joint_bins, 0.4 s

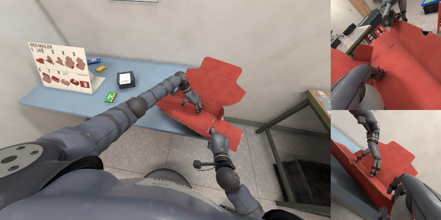R joints -25 33 -31 135 -41 -48 59, 383 -157 846, 53 4 -85, 85 6 53, 19, tips 17 23 106, 17 70 108, 6 44 74, -10 40 66, -22 39 60. L joints 56 -1 -48 42 76 -81 -83, 573 -40 815, 0 -3 -100, 34 94 -3, 96, tips 15 11 122, 21 -106 124, 4 -106 125, -12 -107 121, -28 -105 102. Torso joints 705. Base. Camera 118 17 1406, 56 14 -82, 24 -97 0

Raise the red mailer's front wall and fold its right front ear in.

124 133 134 129 129 132 133 50 128 128 128 128 128 128 128 128 128 128 128 128 128 128 128 128 128 128 128 128 128 128 233 128 128 128 128 128 128 127 127 127 128 128 128 128 128 128 128 128 128 128
